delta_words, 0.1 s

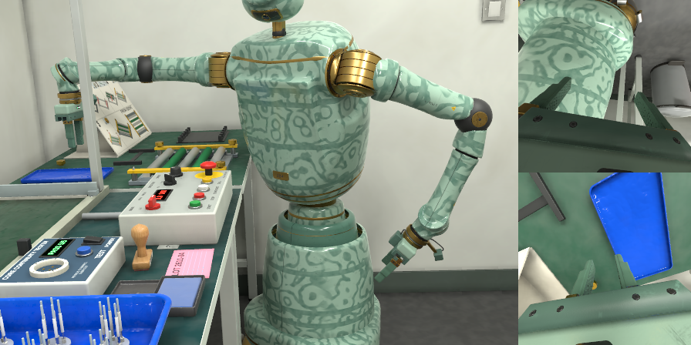R -573 315 1663, 0 100 0, -23 0 -97, 36. L 324 680 1460, -59 77 24, -37 1 -93, 110. Base. Camera 1165, -1 25 97, 100 4 0

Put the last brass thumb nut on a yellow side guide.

R left 37 down 1 away 37 tipaway 0 L right 0 B500500500
